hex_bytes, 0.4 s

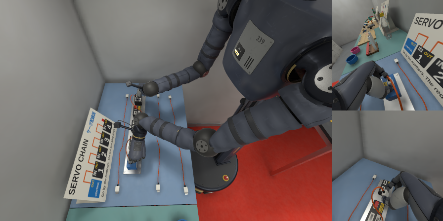R -156 708 615, -40 91 -2, -3 1 100, 6, tips 15 32 125, 15 62 126, 7 45 64, -10 42 57, -22 42 52. L -159 768 260, -30 95 -4, -9 1 100, 4, tips 16 -34 124, 16 -61 126, 7 -45 63, -10 -43 56, -22 -42 51. Base. Camera 1560, 2 81 59, 100 -2 0

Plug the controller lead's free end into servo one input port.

800800800800800800FFF8008008008008008008008008008008008008008008007F77E5826800800800FFF800800800800800800800800800800800800800800800800800800
